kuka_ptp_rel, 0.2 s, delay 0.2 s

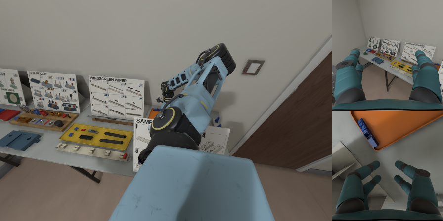R joints 54 123 -100 100 -60 56 -102, 145 -572 82, -2 24 -97, -47 -86 -20, 30, tips 19 -23 131, 19 23 131, -19 23 131, -19 -23 131. L joints 36 82 -9 134 -73 28 -96, 454 140 517, 62 -78 -7, -78 -62 -6, 112, tips 19 66 131, 19 -66 131, -19 -66 131, -19 66 131. Torso joints 755. Base. Head -80 44. Camera 65 -82 640, 13 -71 -70, -98 -18 0

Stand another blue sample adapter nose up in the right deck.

R: PTP_REL {A1 1.85, A2 -0.20, A3 -0.72, A4 -0.15, A5 1.12, A6 -0.96, A7 -5.03}
R: GRIP(29.8)
L: PTP_REL {A1 -0.15, A2 0.10, A3 0.12, A4 0.01, A5 0.13, A6 -0.08, A7 -0.10}
